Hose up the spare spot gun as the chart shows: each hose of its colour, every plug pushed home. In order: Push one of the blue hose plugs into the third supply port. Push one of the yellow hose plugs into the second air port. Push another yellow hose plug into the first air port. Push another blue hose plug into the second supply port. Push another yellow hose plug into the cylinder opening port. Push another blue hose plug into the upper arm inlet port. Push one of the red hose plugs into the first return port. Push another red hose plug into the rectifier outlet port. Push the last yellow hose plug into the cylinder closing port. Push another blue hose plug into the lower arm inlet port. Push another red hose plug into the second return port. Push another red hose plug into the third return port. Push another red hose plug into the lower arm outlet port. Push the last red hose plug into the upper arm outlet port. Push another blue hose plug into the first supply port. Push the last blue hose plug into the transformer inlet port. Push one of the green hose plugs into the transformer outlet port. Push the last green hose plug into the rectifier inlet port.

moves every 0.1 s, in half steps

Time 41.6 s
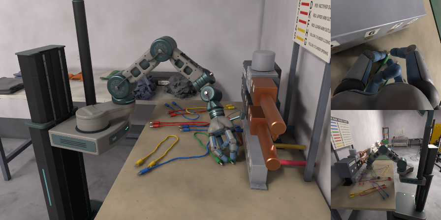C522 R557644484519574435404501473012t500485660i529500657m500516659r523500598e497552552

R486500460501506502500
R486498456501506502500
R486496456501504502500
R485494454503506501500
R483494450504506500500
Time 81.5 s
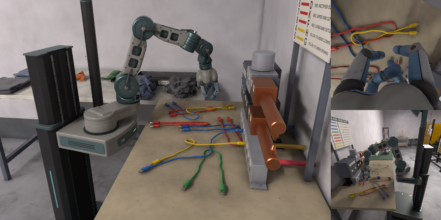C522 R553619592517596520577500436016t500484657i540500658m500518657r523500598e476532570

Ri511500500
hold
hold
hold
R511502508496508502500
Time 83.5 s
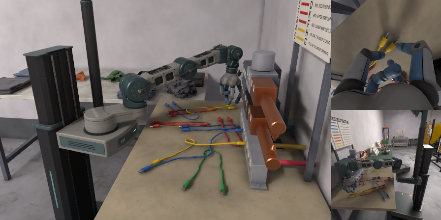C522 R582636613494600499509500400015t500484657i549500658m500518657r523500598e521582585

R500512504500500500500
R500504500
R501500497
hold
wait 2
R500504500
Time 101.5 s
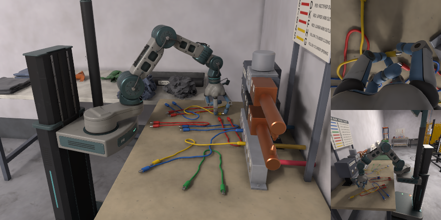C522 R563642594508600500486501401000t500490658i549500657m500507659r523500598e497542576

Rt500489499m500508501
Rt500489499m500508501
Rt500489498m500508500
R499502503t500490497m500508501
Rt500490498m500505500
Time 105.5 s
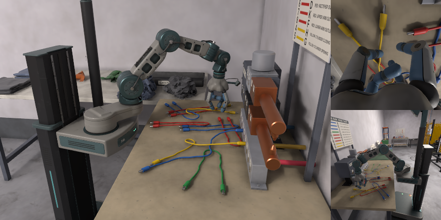C522 R563637600496600504418499442025t500478657i549500657m500522658r523500598e502547577

hold
R498496501
R495488504
R491476513
R487466519
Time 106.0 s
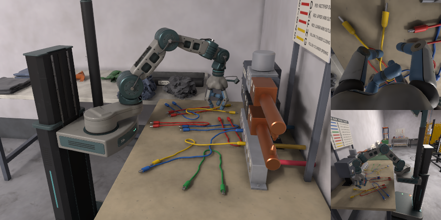C522 R562633602496600505418499442025t500478657i549500657m500522658r523500598e500546577

R483460521
R484462518
R490472516
R493482510
hold
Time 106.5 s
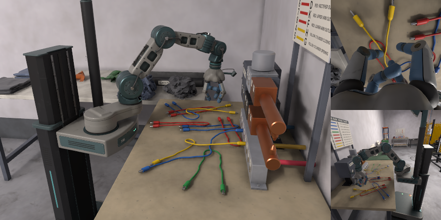C522 R559626605496600504419499442025t500478657i549500657m500522658r523500598e496543578

R498496501
hold
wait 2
R502502499500498500500
R512502501500492500500
R528504503502482499500
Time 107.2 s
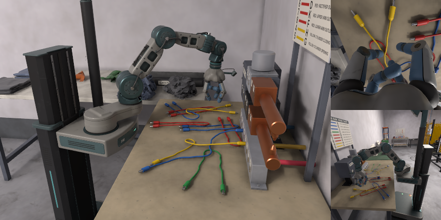C522 R560626606496600504420499440025t500478657i549500657m500522658r523500598e497544578

R546510503502470499500
R557516500502458499500
R564520499502450499500
R562524495502448499500
R556528492500450500500
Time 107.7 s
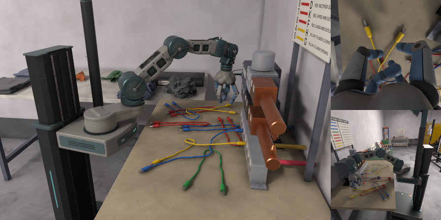C522 R574630606494600503449500414025t500478657i549500657m500522658r523500598e512557577

R544528490500454500500
R533522491501462497500
R523516492501474497500
R510508498502486499500
R505502497500496500500
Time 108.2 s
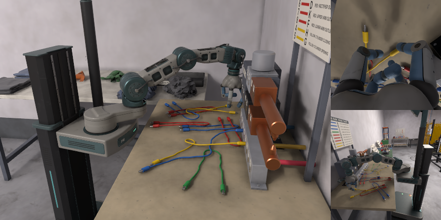C522 R582635604494600501476500403025t500478657i549500657m500522658r523500598e520568575

hold
hold
hold
R500500500
Re503494488
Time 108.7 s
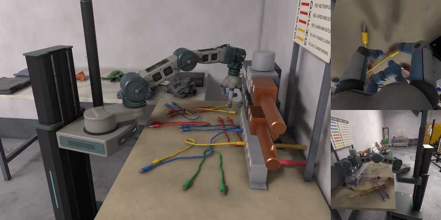C522 R582635604494600501477500403025t500478657i549500657m500522658r523500598e520569575

hold
Re509502481
Re510508480
Re510512484
R497506495498502501500
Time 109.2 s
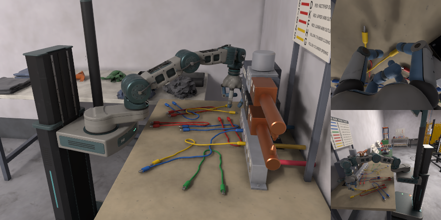C522 R582635604494600501476499403025t500478657i549500657m500522658r523500598e523570571

R497512493495506503500
R493520485488510503500
R491524485486512504500
R491526486488510503500
R495524494493506503500
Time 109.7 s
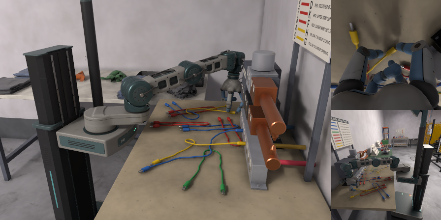C522 R581641600491599492468490406025t500478657i550500657m500522658r523500598e525582569

R496518497
R499510498498500501500
hold
hold
hold
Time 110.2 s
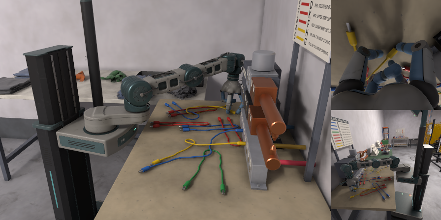C522 R581642600491599491468488406025t500478657i550500657m500522658r523500598e526586570

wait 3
Rt500502500m500498500
hold
hold
Rt500502500
Rm500498500
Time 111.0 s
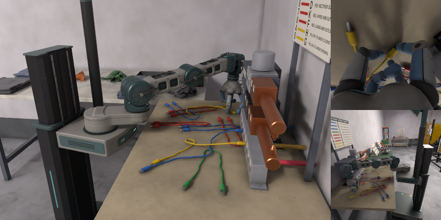C522 R581642600491599491468488406021t500480657i549500657m500520658r523500598e526586570

Rt500502500
Rt500502500
Rm500498500
R500502500t500502500
Rt500502500m500498500
Rm500498499
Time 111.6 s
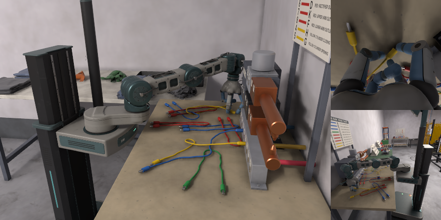C522 R581642600491599491468488406015t500483657i549500657m500517658r523500598e526586570

Rt500502500m500497499
Rt500502500
hold
Rt500502500m500498499
Rt500502500
Rt500502500m500498499
Rt500502500m500498500
Rt500502500
R501502506503500501500t500502500
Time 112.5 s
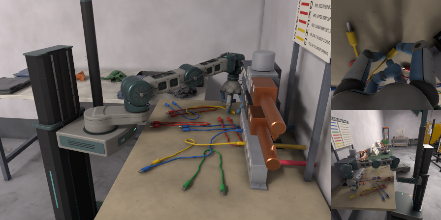C522 R581642600491599491468488406006t500488658i549500657m500513657r523500598e526586570

R500502515505500502500m500498500
R501502522506500499500t500502500m500497499
R501500522506502499500
R502498514505502497500m500498499
R500498513505500496500
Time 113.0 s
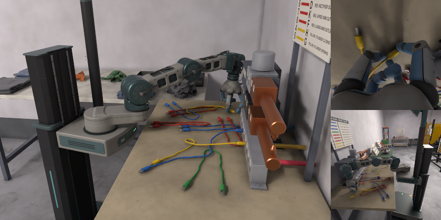C522 R581643605491599496467493406005t500489658i550500657m500513657r523500598e524579572

R502500510505500496500
R503500505505502496500
R500500504502500495500
R501498497499500494500
R501500497500500491500
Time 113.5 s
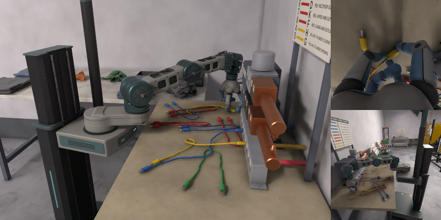C522 R581643606496600498467496406005t500489658i550500657m500513657r523500598e524583569

R496500500500500487500e497576479
R495498498501500484500
R498500496501500488500
hold
hold
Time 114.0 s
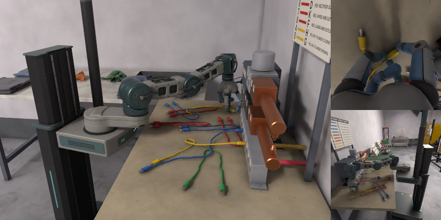C522 R581643606506600498467500406005t500489658i550500657m500513657r523500598e524595565

R500496500
hold
hold
hold
hold
R499502498
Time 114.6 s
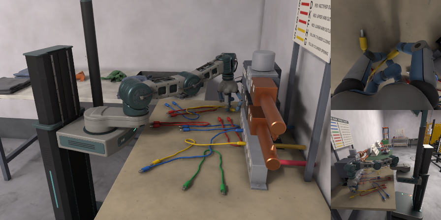C522 R581642606506600498467500406005t500489658i550500657m500513657r523500598e524594565

hold
hold
hold
R500490500
R500482500499500498500
R498476501
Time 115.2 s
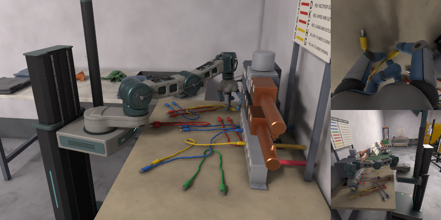C522 R581641606506600498467500406005t500489658i550500657m500513657r523500598e524593565

R498478501
R499486498
hold
hold
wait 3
R501498502
